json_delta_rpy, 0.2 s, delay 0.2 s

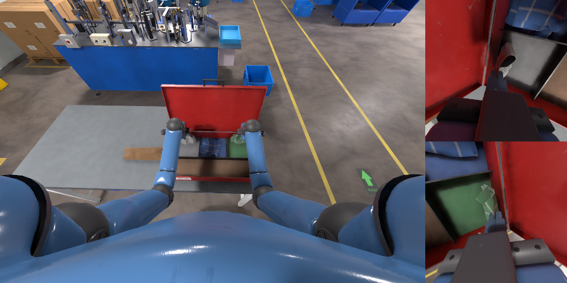R 613 -189 928, 43 0 -90, 90 -1 43, 3. L 617 179 935, 43 0 -90, -90 1 -43, 3. Base. Head 0 58. Camera 99 0 1671, 53 0 -85, 0 -100 0

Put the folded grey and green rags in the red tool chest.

{"right": {"position": {"x": -11.2, "y": -0.7, "z": -13.6}, "rotation": {"roll": 0.5, "pitch": -0.6, "yaw": 0.0}, "grip": 0.00}, "left": {"position": {"x": -12.1, "y": -0.1, "z": -15.1}, "rotation": {"roll": -0.1, "pitch": -0.8, "yaw": 0.0}, "grip": 0.01}}
